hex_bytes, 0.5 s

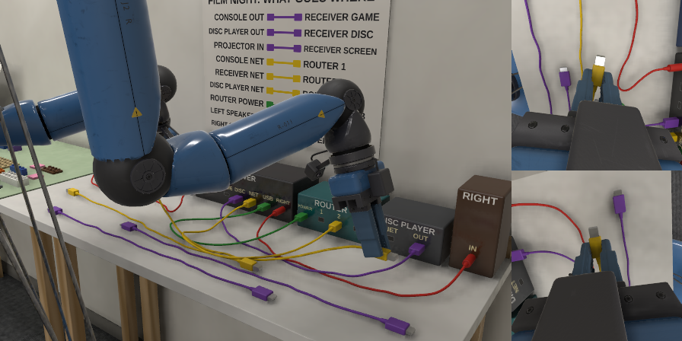R 184 332 701, 27 94 -21, -63 0 -78, 15. L -236 332 1034, -21 94 27, 80 0 60, 15. Base. Camera 426, 0 29 96, 100 0 0

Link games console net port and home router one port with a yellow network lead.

6AE71E7818F57FC54DFFF8B789F82E747802A0CFFF800800800
